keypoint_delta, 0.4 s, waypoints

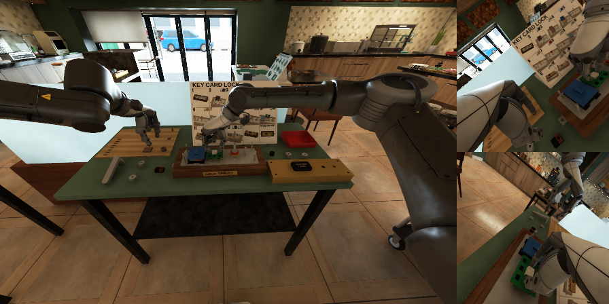R -55 365 480, 1 100 1, -100 1 -4, 11, tips 15 32 134, 17 69 135, 7 48 70, -11 45 62. L -265 291 452, 0 100 0, -13 0 -99, 20, tips 15 -26 134, 17 -76 135, 7 -47 80, -11 -44 71. Base. Camera 443, 0 62 79, 100 0 0

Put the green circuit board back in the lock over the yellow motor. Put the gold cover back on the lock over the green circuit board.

R500440499505501500494501500t499496500i499505500m499499510r500498509 L500500500499500496500500505t500500501i500500500m500500500r500500499 B500500500
